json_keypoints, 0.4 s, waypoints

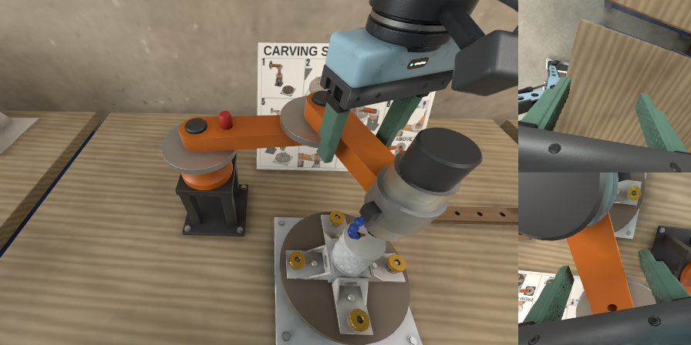R 416 -119 278, 0 0 -100, -31 95 0, 72. L 267 484 206, 0 0 -100, 100 6 0, 72. Base. Head 0 50. Camera 210 0 467, 64 0 -77, 0 -100 0
{"right": {"points": [416.3, -119.2, 398.1, 430.1, -163.2, 278.1, 401.5, -75.4, 278.2]}, "left": {"points": [266.3, 483.7, 325.6, 312.7, 486.9, 205.7, 220.6, 480.9, 205.4]}, "base": [0.0, 0.0, 0.000], "head": [-0.001, 0.873]}

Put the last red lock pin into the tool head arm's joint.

{"right": {"points": [416.9, -121.5, 420.7, 431.0, -165.3, 300.7, 401.9, -77.8, 300.8]}, "left": {"points": [266.3, 483.3, 326.0, 312.7, 486.5, 206.1, 220.6, 480.5, 205.8]}, "base": [0.0, -0.2, 0.000], "head": [0.001, 0.873]}
